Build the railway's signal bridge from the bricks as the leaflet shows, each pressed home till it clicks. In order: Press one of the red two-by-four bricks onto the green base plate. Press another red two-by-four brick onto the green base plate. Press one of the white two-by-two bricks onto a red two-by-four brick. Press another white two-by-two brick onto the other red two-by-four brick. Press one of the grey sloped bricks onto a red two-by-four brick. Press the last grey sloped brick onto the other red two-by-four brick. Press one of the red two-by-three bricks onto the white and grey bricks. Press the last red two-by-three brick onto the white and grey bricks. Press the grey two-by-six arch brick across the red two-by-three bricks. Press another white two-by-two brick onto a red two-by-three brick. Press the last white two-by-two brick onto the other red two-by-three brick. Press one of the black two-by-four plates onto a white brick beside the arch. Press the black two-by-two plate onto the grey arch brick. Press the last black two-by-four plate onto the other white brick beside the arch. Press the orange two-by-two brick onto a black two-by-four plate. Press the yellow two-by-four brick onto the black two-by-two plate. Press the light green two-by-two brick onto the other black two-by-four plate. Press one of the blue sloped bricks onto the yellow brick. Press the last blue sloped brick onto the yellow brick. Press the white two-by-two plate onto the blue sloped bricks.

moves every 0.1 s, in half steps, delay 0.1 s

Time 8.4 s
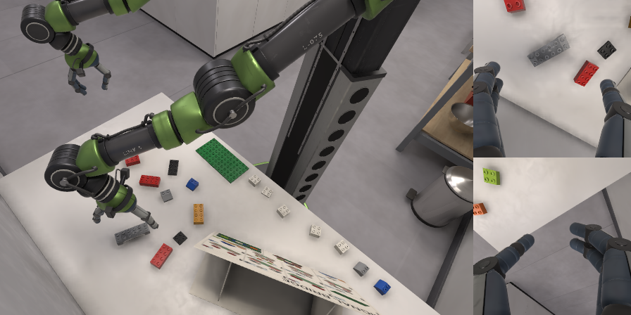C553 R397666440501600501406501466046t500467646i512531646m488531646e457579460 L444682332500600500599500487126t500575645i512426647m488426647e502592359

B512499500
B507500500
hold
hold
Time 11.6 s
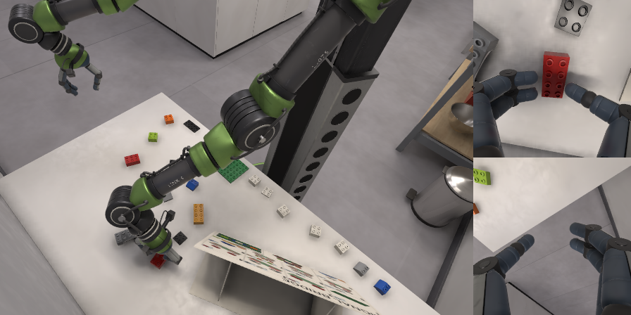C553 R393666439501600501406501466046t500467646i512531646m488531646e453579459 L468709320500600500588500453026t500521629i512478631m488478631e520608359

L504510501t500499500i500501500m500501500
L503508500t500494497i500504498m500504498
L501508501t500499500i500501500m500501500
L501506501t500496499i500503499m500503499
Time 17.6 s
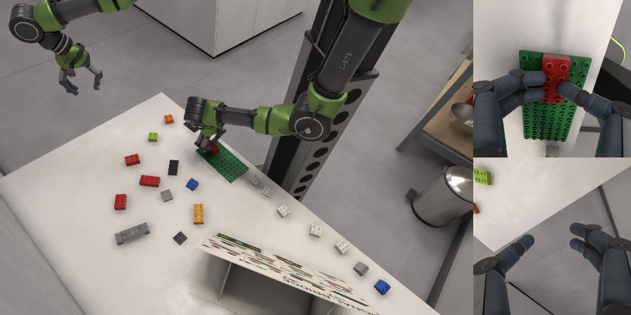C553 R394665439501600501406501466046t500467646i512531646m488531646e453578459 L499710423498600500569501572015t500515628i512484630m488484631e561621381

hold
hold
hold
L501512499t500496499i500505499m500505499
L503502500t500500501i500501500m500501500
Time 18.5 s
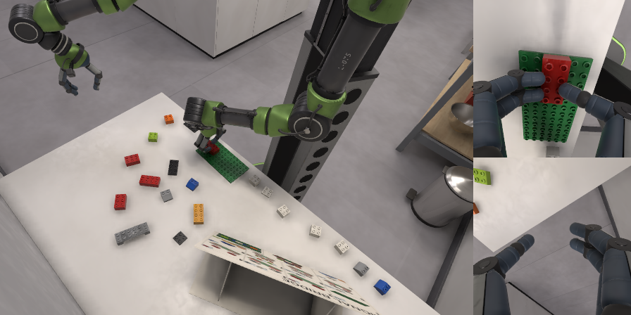C553 R393666439501600501406501466046t500467646i512531646m488531646e453578459 L498710423498600500569501572019t500518627i512482629m488482629e562621381

L494472494500494500500t500512502i500489501m500489501
L480458483500488500500i500491501m500491501
L450454459500476500500t500506502
L419464434500466500500t500503501
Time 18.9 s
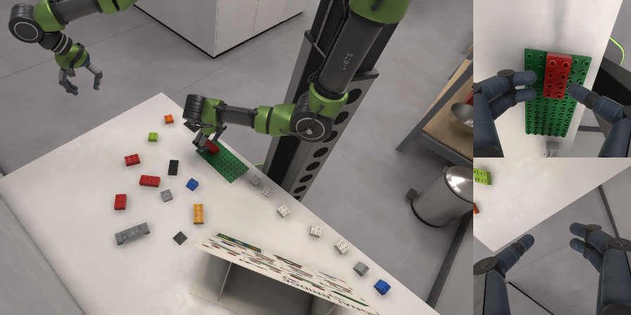C553 R393666439501600501406501466046t500467646i512531646m488531646e453578459 L496705421498600500566501575041t500529629i512472630m488471630e563621380

L398478415500458500500
L390488410499456499500i500499500
L390498407499456499500
L390504407499458499500
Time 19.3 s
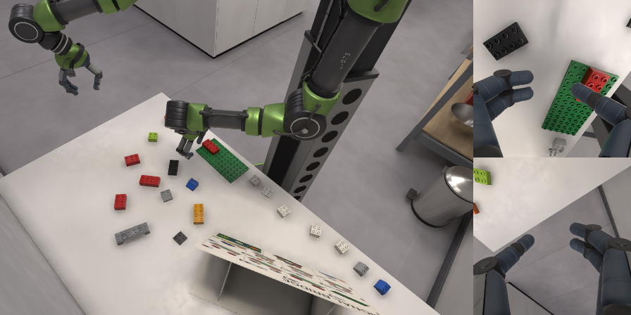C553 R393666439501600501406501466046t500467646i512531646m488531646e453578459 L479701407499600500546500589044t500531629i512470630m488470631e552620381

L391510408500458500500
L395514412500460500500
L405518422499462501500
L418520432499466501500
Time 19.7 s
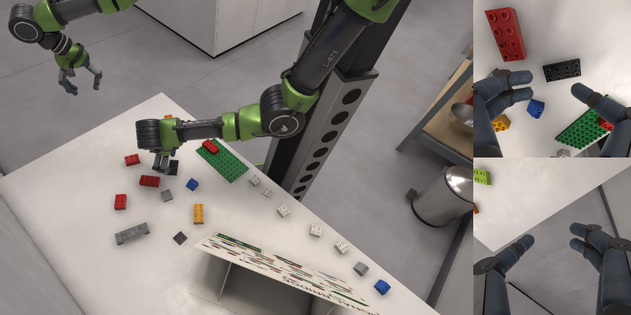C553 R393666439501600501406501466046t500467646i512531646m488531646e453578459 L460703391500600501523499597045t500531629i512470630m488470631e535616378

L442522451499476501500
L463520466499484501500
L483514483
L494506494
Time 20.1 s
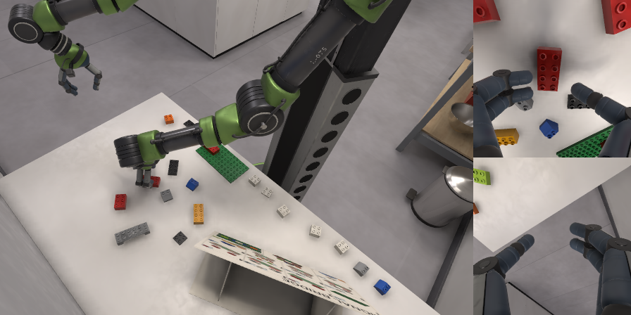C553 R393666439501600501406501466046t500467646i512531646m488531646e453579459 L450707383500600500509500600045t500531629i512470630m488470631e525612375

hold
hold
L501504499500500500500t500496500i500504500m500504500
L500510497t500488500i500512500m500512500
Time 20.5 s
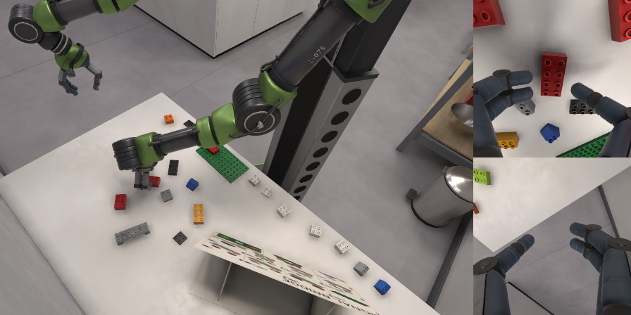C553 R393666439501600501406501466046t500467646i512531646m488531646e453579459 L449708383500600500508500600044t500531629i512470630m488470631e524612375

L500512497t500488500m500512500
L501512499t500498500i500501500m500501500
L503510500t500495498i500504499m500504499
L503508500t500499500i500501500m500501500
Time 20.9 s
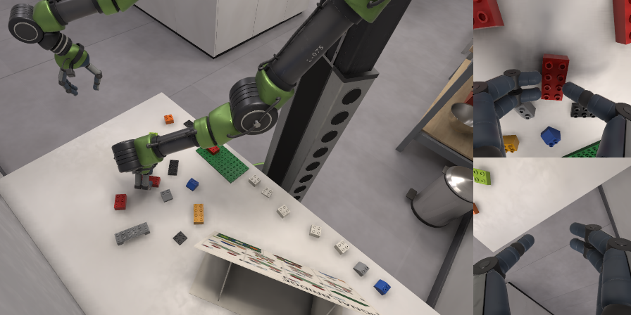C553 R393666439501600501406501466046t500467646i512531646m488531646e453578459 L449710382500600500508500600027t500522629i512478630m488479631e522611374

L503508500t500494498i500505499m500505499
L503508500t500493497i500506498m500506498
Lt500500501i500501500m500501500
L503502500i500500501
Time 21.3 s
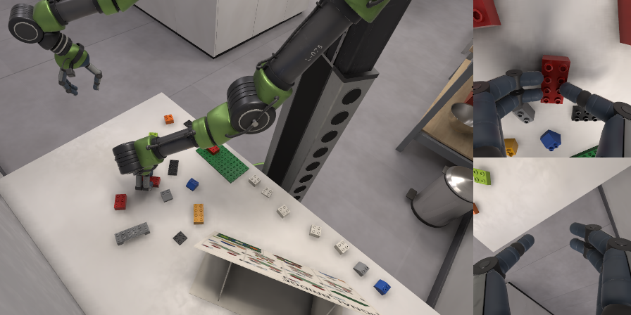C553 R393666439501600501406501466046t500467646i512531646m488531646e453578459 L449712382500600500508500600016t500516627i512483629m488483630e521610374

Lt500504503
Lm500499501
Lt500504503
Lt500499502i500504500m500504500
Lt500497502i500505500m500505500
L504504501m500505500
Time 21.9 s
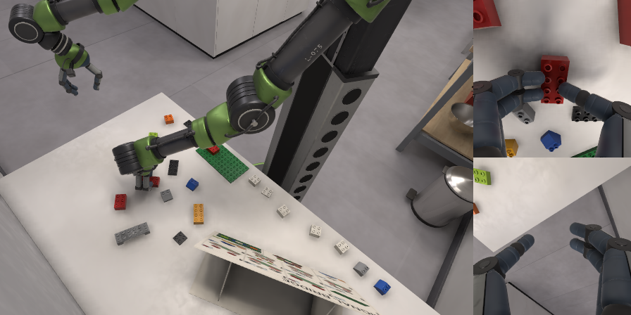C553 R393666439501600501406501466046t500467646i512531646m488531646e453578459 L449712382500600500508500600015t500516629i512484631m488484631e521610374

Lt500499500i500502499m500501499
Lt500496497i500505497m500504497
Lt500493495i500507496m500507496
L504502501t500492495i500508496m500508496
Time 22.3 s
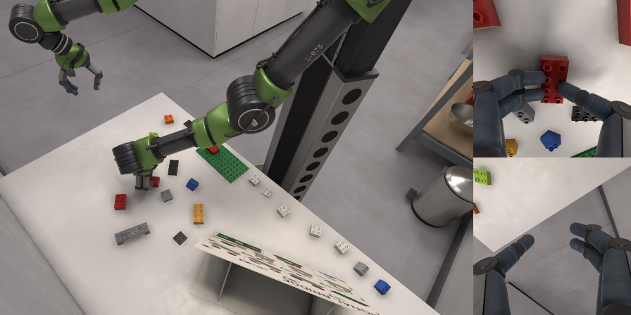C553 R393666439501600501406501466046t500467646i512531646m488531646e453578459 L449712382500600500508500600015t500516628i512484631m488484630e521610374

L504488501m500507497
L510470501
L528452506500508500500
L554442514500518500500
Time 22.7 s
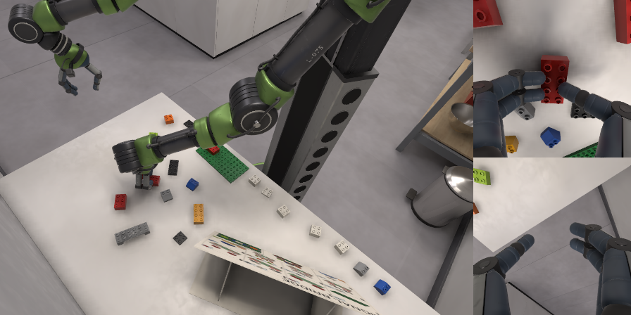C553 R393666439501600501406501466046t500467646i512531646m488531646e453578459 L450708382500600500509500600015t500516628i512484631m488484630e526613375

L586446521500528500500
L609454527500534500500
L627466531499536499500
L639474534499538499500
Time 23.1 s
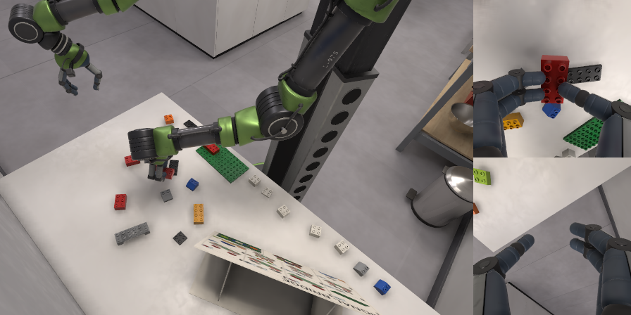C553 R393666439501600501406501466046t500467646i512531646m488531646e453578459 L466700387499600500527500596015t500516628i512484631m488484630e545619378

L647482537499540499500
L653488539500542500500
L656496539500544500500
L657502538501544499500
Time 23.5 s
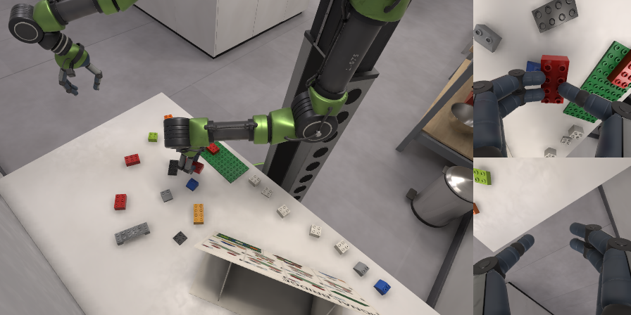C553 R393666439501600501406501466046t500467646i512531646m488531646e453578459 L492697393499600499549501587015t500516628i512484631m488484630e568621380

L650510537500540497500
L637518532500538497500
L609528527500530500500
L576536520500522500500
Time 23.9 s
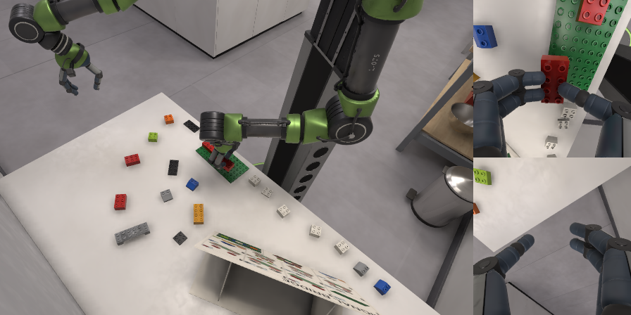C553 R394665439501600501406501466046t500467646i512531646m488531646e453578459 L516700399499600499568501573015t500516628i512484631m488484630e586618377

L542542511500512500500
L520544506501506499500
L507532501
hold
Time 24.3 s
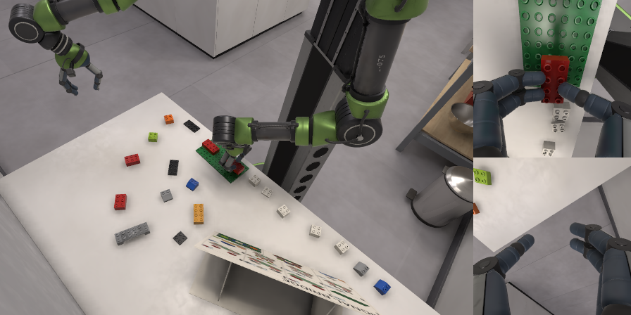C553 R393666439501600501406501466046t500467646i512531646m488531646e453578459 L521707400500600500572500569015t500516628i512484631m488484630e588618376

hold
L501500501
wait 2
L500502500499502499500
L499506501499504499500
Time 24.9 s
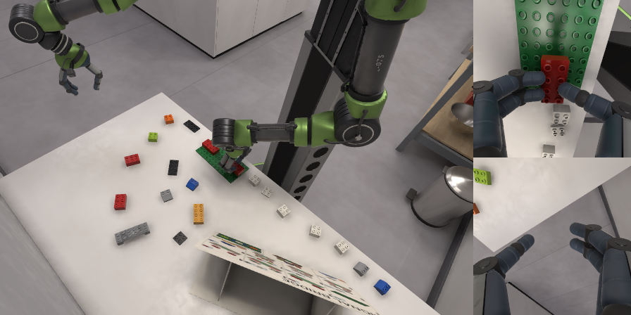C553 R394666439501600501406501466046t500467646i512531646m488531646e453578459 L521708400500600500572500569015t500516628i512484631m488484630e587618376

L499510501
L501514501
L503516500
L503520500
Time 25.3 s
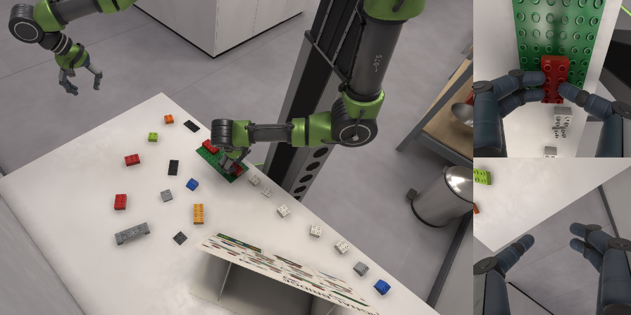C553 R393665439501600501406501466046t500467646i512531646m488531646e453578459 L521709400500600499573500568015t500516628i512484630m488484630e586618376

L503528500
L503534500
L503534500
hold
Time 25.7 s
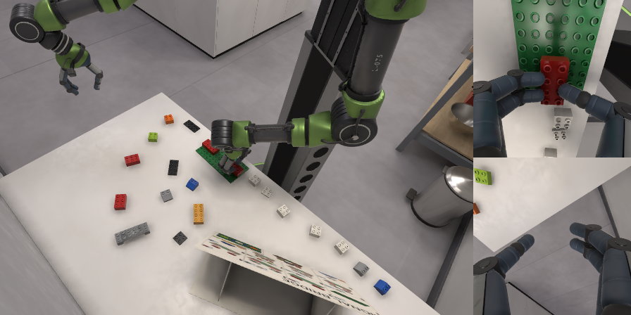C553 R394665439501600501406501466046t500467646i512531646m488531646e453578459 L521710400500600500573500568016t500516625i512483628m488484628e585618377

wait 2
L503516500
L503502500
L503496500
L503494500
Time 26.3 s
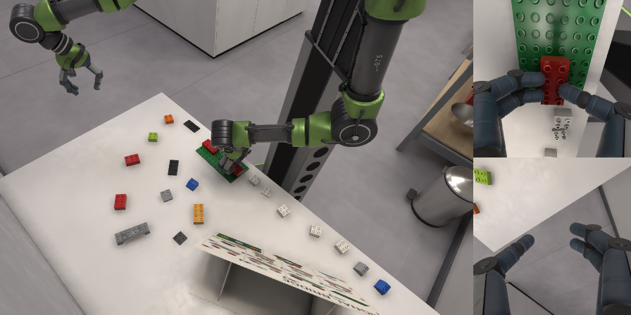C553 R394666439501600501406501466046t500467646i512531646m488531646e453578459 L521710400500600500573500568015t500516627i512484629m488484629e586619376

L503494500
hold
L504498501
hold
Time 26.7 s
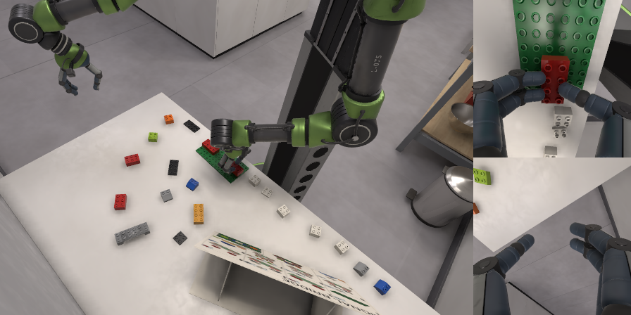C553 R393666439501600501406501466046t500467646i512531646m488531646e453578459 L521709400501600499573500568015t500516628i512484630m488485630e586618376

L501504501
L500506500
L500506500
hold
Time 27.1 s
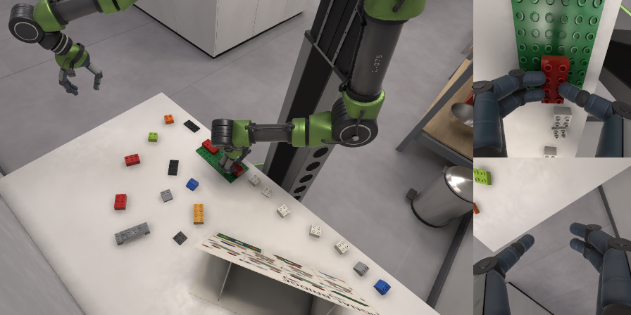C553 R393666439501600501406501466046t500467646i512531646m488531646e453578459 L521709400501600499573500568015t500516628i512484630m488485630e586618376

hold
L501512501
L501520501503500500500
L500528500
L501532499
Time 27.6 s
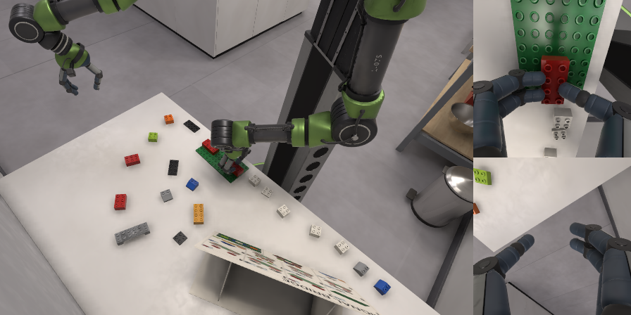C553 R394665439501600501406501466046t500467646i512531646m488531646e453578459 L521711400501600501573499568015t500516627i512484630m488484629e585618377

L500528500
hold
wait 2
L501514501t500496500i500504500m500504500
L501504501t500499500i500501500m500501500
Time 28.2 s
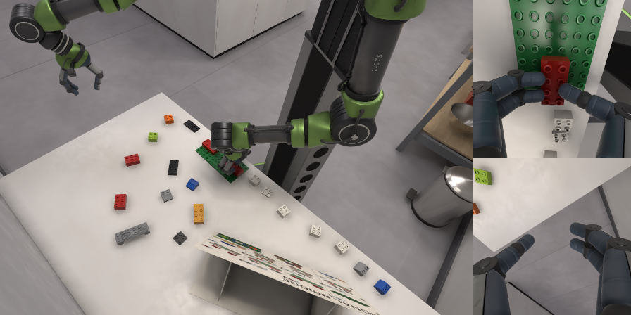C553 R394665439501600501406501466046t500467646i512531646m488531646e452578459 L521711400501600501573499568016t500516626i512484628m488484628e585619377

L501498501t500501500i500499500m500499500
L501496501t500503500i500497500m500497500
L501492501t500504500i500495500m500495500
L504486499t500509501i500491501m500490501
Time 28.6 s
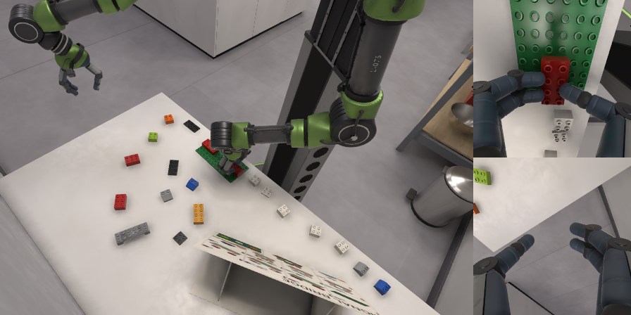C553 R393666439501600501406501466046t500467646i512531646m488531646e453578459 L521711400501600501573499568019t500518626i512482629m488483628e585619377

L514472494t500511502i500489501m500489501
L531462483t500509503m500491502
L568470463499498501500t500506502i500494501
L599488443m500497501
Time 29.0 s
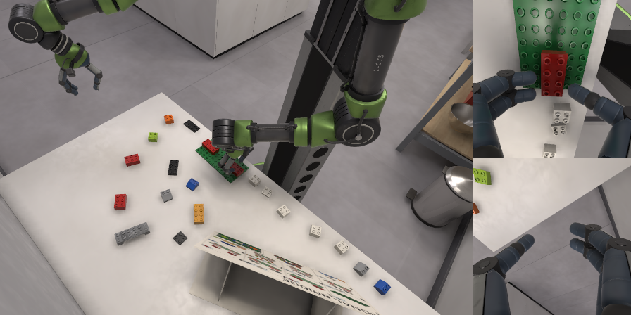C553 R393666439501600501406501466046t500467646i512531646m488531646e453578459 L523706399500600501573499568041t500529628i512472630m488472630e592617377

L600512445t500502501
L578522459
L541520479
L518512490
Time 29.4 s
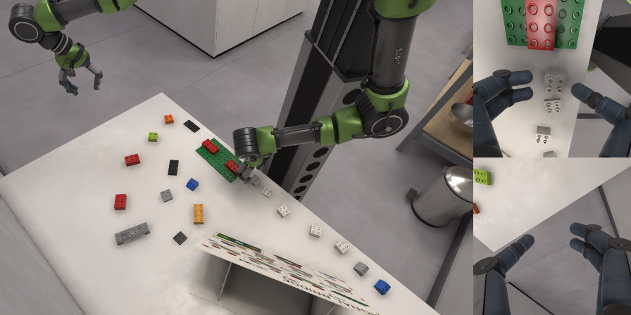C553 R394665439501600501406501466046t500467646i512531646m488531646e453578459 L539707390500600501573500569045t500532630i512470630m488470630e603612382

hold
hold
hold
hold
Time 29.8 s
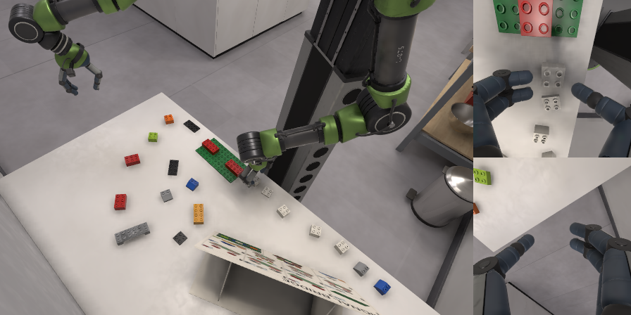C553 R393666439501600501406501466046t500467646i512531646m488531646e453578459 L540708389500600500573500569045t500532630i512470630m488470630e604612383

hold
hold
L500502500500498500500
hold
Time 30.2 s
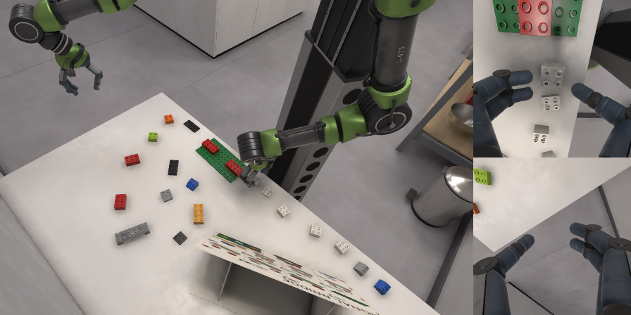C553 R394665439501600501406501466046t500467646i512531646m488531646e453578459 L540708389500600500572500569045t500532630i512470630m488470630e603612383

hold
hold
L500504500t500496500i500504500m500504500
L497508500t500488500i500512500m500512500
L497512500t500488500m500512500
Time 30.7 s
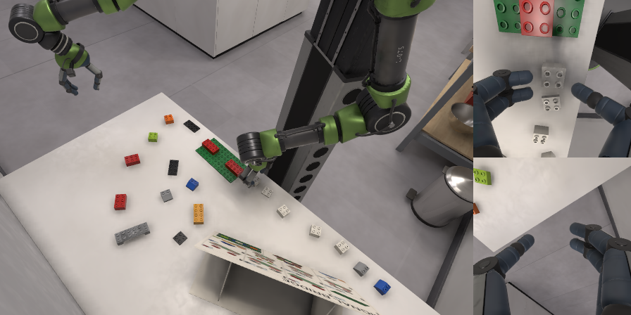C553 R394665439501600501406501466046t500467646i512531646m488531646e453578459 L540709389500600500572500569041t500529630i512472630m488472630e603613383

L500512500500498500500t500498499i500501500m500501500
L501510501t500495498i500503499m500504499
L501508501t500498500i500501500m500501500
L501510501t500494498i500505499m500505499
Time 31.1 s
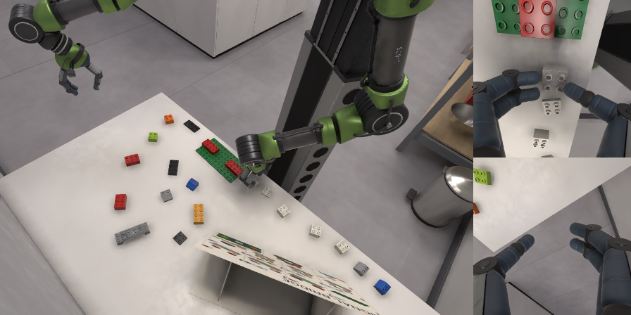C553 R393666439501600501406501466046t500467646i512531646m488531646e453578459 L539711389500600500571500570025t500521629i512479630m488480630e602613383

L501510501t500493497i500506498m500506498
L500508500t500500501i500500501m500501500
Lt500498500i500501500m500502500
Lt500503503i500499502m500499502
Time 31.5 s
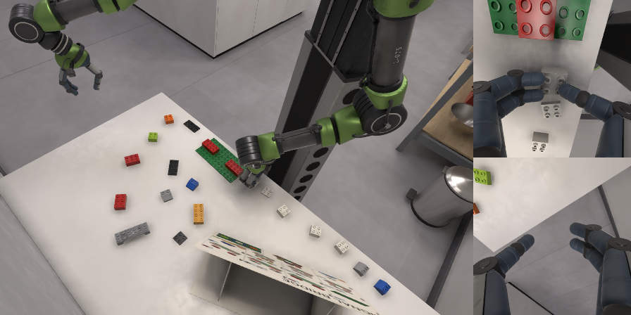C553 R394666439501600501406501466046t500467646i512531646m488531646e453578459 L539712389500600500571500570016t500516627i512483630m488483630e601613383

Lt500504503i500500501
hold
Li500504500
Lt500502502i500505500
Li500505500m500499500
Lt500500501i500501499m500501499
L504506501t500496498i500503498m500504498
Lt500492496i500506497m500507497
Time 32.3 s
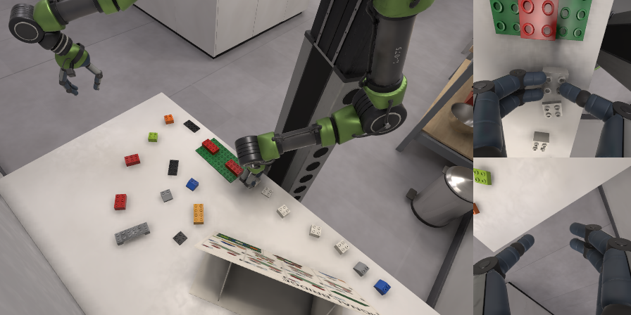C553 R394666439501600501406501466046t500467646i512531646m488531646e453578459 L539712389500600500571499570016t500517628i512485631m488483630e601613383

L501500501i500507496
L500480503
L492456508i500507497
L467436527499500501500t500492496m500506498
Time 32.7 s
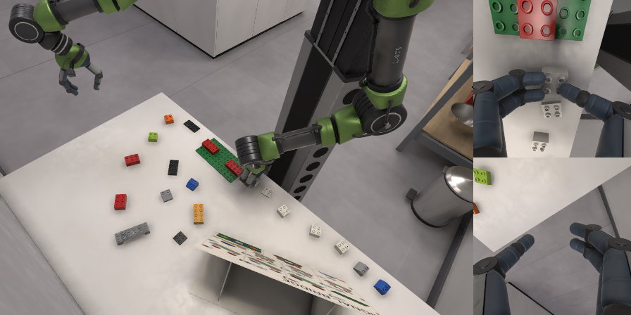C553 R393666439501600501406501466046t500467646i512531646m488531646e453578459 L539710389500600500571500570015t500516628i512484630m488485630e602613383

L441430551
L414442572
L398456585
L390476591
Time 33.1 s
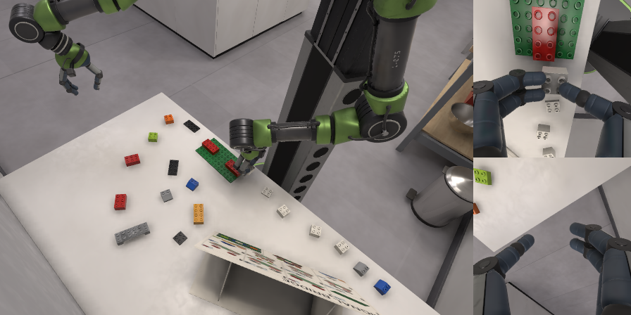C553 R394665439501600501406501466046t500467646i512531646m488531646e453578459 L528700398500600499571501570015t500516628i512485630m488485630e594616375

L388488592
L395504588
L407514579
L432526559501498501500
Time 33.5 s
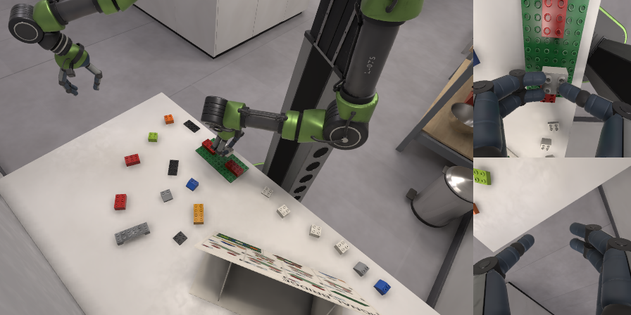C553 R393666439501600501406501466046t500467646i512531646m488531646e453578459 L509698413500600499571501570015t500516628i512485630m488485630e574620376

L456532538
L479524518
hold
L499502501
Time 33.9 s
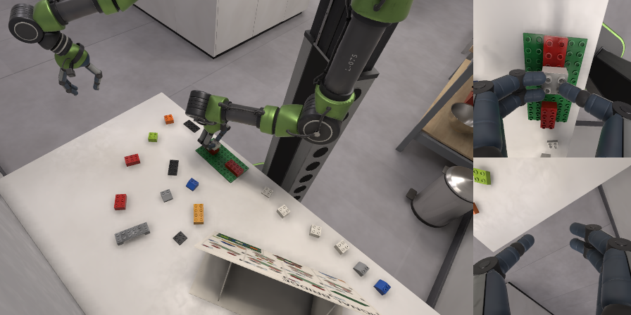C553 R393666439501600501406501466046t500467646i512531646m488531646e453578459 L501703420500600499571501571015t500516628i512485630m488485630e566621379

hold
hold
hold
L500502500
L500504500
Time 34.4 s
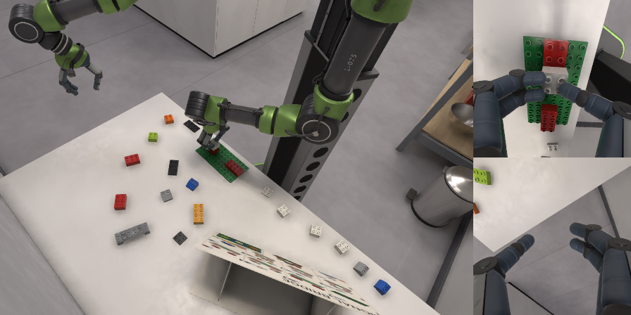C553 R393666439501600501406501466046t500467646i512531646m488531646e453578459 L501703420499600500571501571015t500516628i512485630m488485630e566621379

L500504500
L501508499
L501510499
L501514499
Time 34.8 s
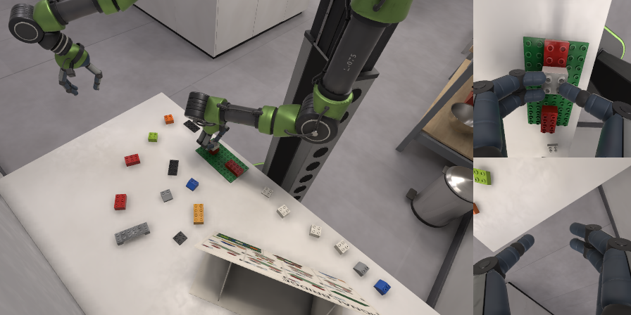C553 R393666439501600501406501466046t500467646i512531646m488531646e453578459 L501704420500600500571501571015t500516628i512485630m488485630e566621379

L501514501
L503520500
L503522500
hold
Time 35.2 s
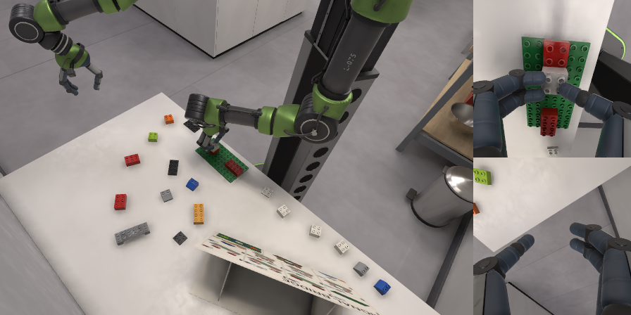C553 R394665439501600501406501466046t500467646i512531646m488531646e453578459 L501706420499600500571501570015t500516627i512484630m488484630e565621379

L501518499500500500500
hold
hold
hold
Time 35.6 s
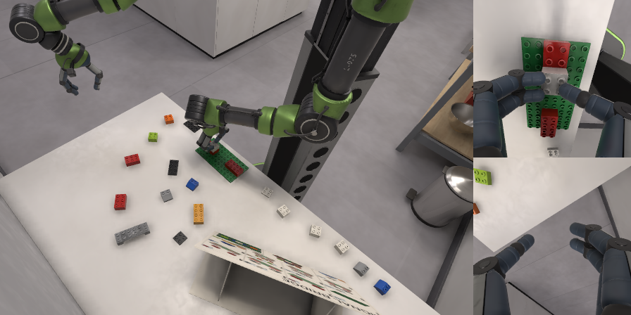C553 R394665439501600501406501466046t500467646i512531646m488531646e453578459 L501706420499600500571500570015t500516626i512484629m488484629e565621379

L503510500t500496499i500504499m500504499
L503502500t500500501i500501500m500501500
L503498500t500502500i500499500m500499500
L503496500t500503500i500497500m500497500
L503492500t500504500i500495500m500495500
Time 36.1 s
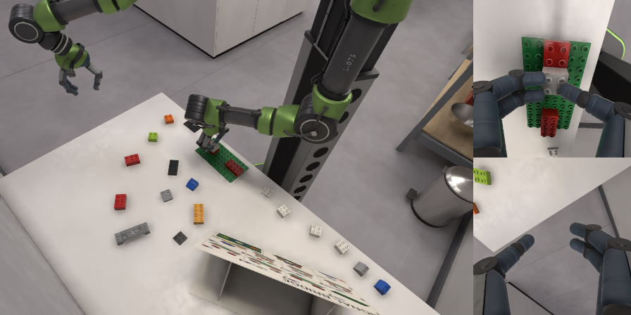C553 R393666439501600501406501466046t500467646i512531646m488531646e453578459 L501706420500600500571500570018t500518627i512483630m488483629e565621379

L501488499t500509501i500490501m500490501
L493480484501502501500t500511502i500488501m500488501
L486476463503504503500t500509502
L486480426507510507500
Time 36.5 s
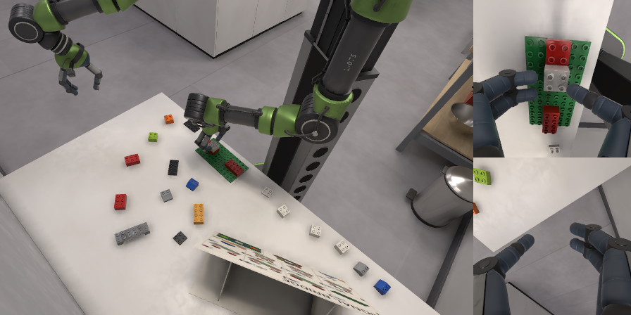C553 R393666439501600501406501466046t500467646i512531646m488531646e453578459 L499703418499600501572500570040t500529628i512472630m488472630e566621379

L496492391511516511500t500503501
L511504373514520517500
L527510368514522520500
L538514374511524520500
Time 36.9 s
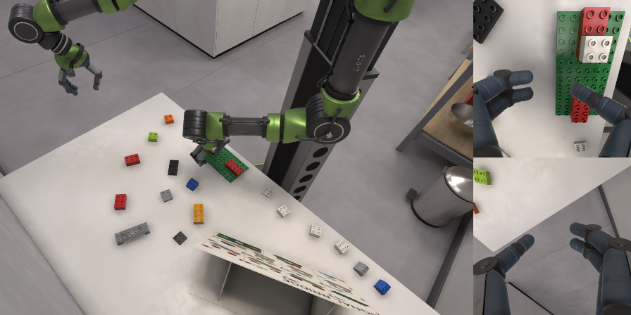C553 R393666439501600501406501466046t500467646i512531646m488531646e453578459 L500702398491599510579501562044t500531629i512470630m488470630e573621380

L545516378510524518500
L552518383507526516500
L559520387504526513500
L569520391501528510500
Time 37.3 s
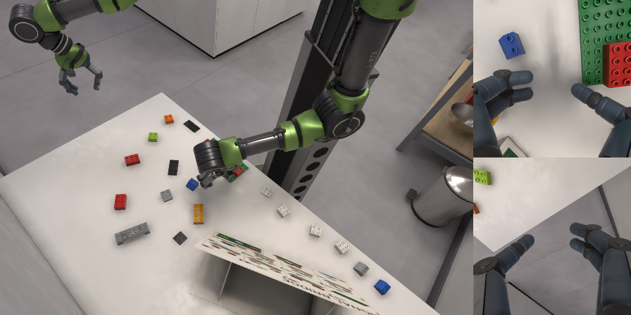C553 R394666439501600501406501466046t500467646i512531646m488531646e453578459 L508705378483597518587506550044t500531629i512470630m488470630e579620385

L576518395501528507500
L588516401500528503500
L599512407501528499500
L609510414503526494500
